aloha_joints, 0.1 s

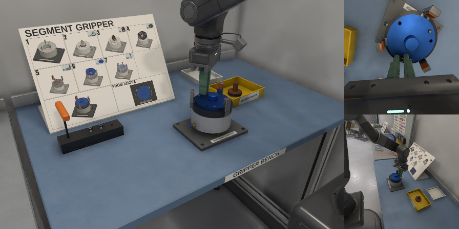R joints -21 30 90 0 59 170, 513 106 116, 0 0 -100, -52 85 0, 9. Torso joints 438. Base. Camera -38 579 459, 72 -48 -51, -55 -84 1
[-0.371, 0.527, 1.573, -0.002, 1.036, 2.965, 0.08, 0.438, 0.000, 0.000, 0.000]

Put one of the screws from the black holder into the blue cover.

[-0.372, 0.526, 1.571, -0.002, 1.041, 2.965, 0.21, 0.438, 0.000, 0.000, 0.000]
